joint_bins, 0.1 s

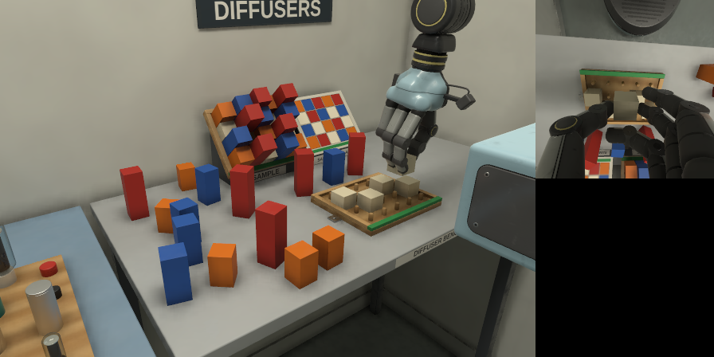R joints 40 31 22 135 -29 12 -84, 508 -143 1001, 11 5 -99, -1 100 5, 34, tips 0 -29 176, 30 37 178, 0 29 179, -30 -17 149. Torso joints 655. Base. Camera 22 512 1286, 77 -50 -40, -55 -83 -2

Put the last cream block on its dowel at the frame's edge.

123 132 122 128 126 122 130 33 128 128 128 128 128 128 128 128 128 128 128 128 128 128 128 128
